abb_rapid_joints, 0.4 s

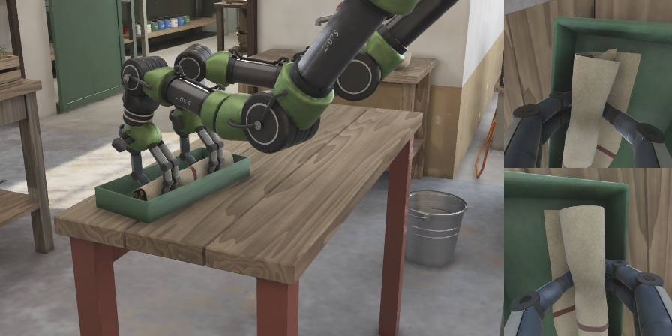R joints -21 37 61 -6 -82 -158, 621 -10 36, -40 1 -92, -92 2 40, 21, tips 0 -19 145, 12 19 146, -12 19 146. L joints -8 31 70 -3 -84 -170, 627 140 35, -39 -2 -92, 92 4 -39, 22, tips 0 19 145, 12 -19 146, -12 -20 147. Torso joints 599. Base. Camera -221 1077 511, 52 -79 -33, -84 -55 -1
T_ROB_R: MoveAbsJ [-20.6,36.8,60.8,-6.3,-81.9,-158.2], vmax, fine, tool0;
T_ROB_R: g_MoveTo 21.5;
T_ROB_R: Set_thumb [0.0,-19.4,145.1];
T_ROB_R: Set_index [11.5,19.2,146.3];
T_ROB_R: Set_middle [-11.5,19.3,146.3];
T_ROB_L: MoveAbsJ [-8.1,31.3,70.0,-3.1,-84.3,-169.7], vmax, fine, tool0;
T_ROB_L: g_MoveTo 21.9;
T_ROB_L: Set_thumb [0.0,19.5,145.3];
T_ROB_L: Set_index [11.5,-18.9,146.5];
T_ROB_L: Set_middle [-11.5,-20.2,146.6];
Set_torso [598.8];
Set_base [0.0,0.0,0.0];

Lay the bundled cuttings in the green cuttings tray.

T_ROB_R: MoveAbsJ [-22.8,26.6,77.4,-12.7,-74.6,-155.8], vmax, fine, tool0;
T_ROB_R: g_MoveTo 32.4;
T_ROB_R: Set_thumb [0.0,-25.7,145.2];
T_ROB_R: Set_index [11.5,24.5,146.4];
T_ROB_R: Set_middle [-11.5,24.1,146.3];
T_ROB_L: MoveAbsJ [-9.3,21.9,84.7,-6.3,-75.1,-168.4], vmax, fine, tool0;
T_ROB_L: g_MoveTo 32.4;
T_ROB_L: Set_thumb [0.0,25.0,145.4];
T_ROB_L: Set_index [11.5,-24.3,146.5];
T_ROB_L: Set_middle [-11.5,-23.8,146.7];
Set_base [0.0,0.1,0.0];
